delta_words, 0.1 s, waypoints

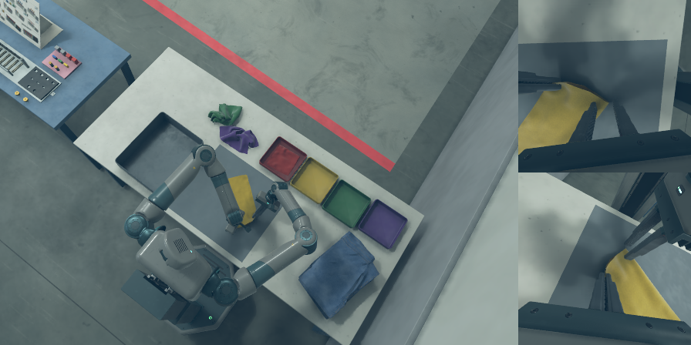R 84 2152 520, -45 81 -38, -85 -26 46, 2. L -22 2155 463, 2 100 4, -47 4 -88, 38. Base. Camera 2976, 5 94 34, 100 -5 0

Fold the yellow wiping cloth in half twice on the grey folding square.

R right 0 tipright 1 open 2 L right 1 down 11 near 1 tipaway 0 B500500500
